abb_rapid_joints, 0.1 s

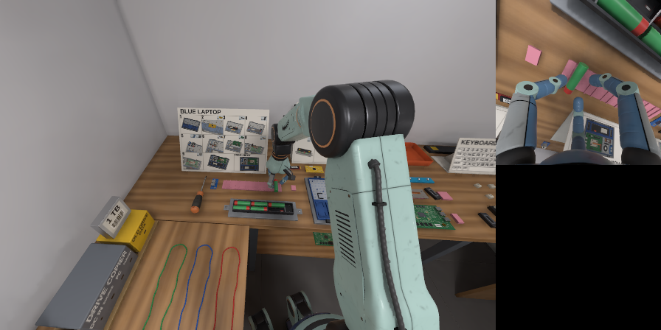R joints 12 27 96 3 46 -80, 487 -111 44, 1 0 -100, 42 91 0, 40, tips 0 -28 147, 24 14 147, -25 14 146. Torso joints 205. Base. Camera 53 181 637, 67 -25 -70, -35 -94 0
MoveAbsJ [12.4,26.9,96.4,3.2,46.1,-79.8], vmax, fine, tool0;
g_MoveTo 40.2;
Set_thumb [0.0,-28.3,146.8];
Set_index [24.2,13.6,146.6];
Set_middle [-24.5,14.2,146.5];
Set_torso [205.0];
Set_base [0.0,0.0,0.0];

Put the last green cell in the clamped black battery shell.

MoveAbsJ [12.4,27.0,96.5,3.2,45.9,-79.9], vmax, fine, tool0;
g_MoveTo 40.7;
Set_thumb [0.0,-28.4,146.8];
Set_index [25.1,14.1,146.7];
Set_middle [-25.5,14.5,146.6];
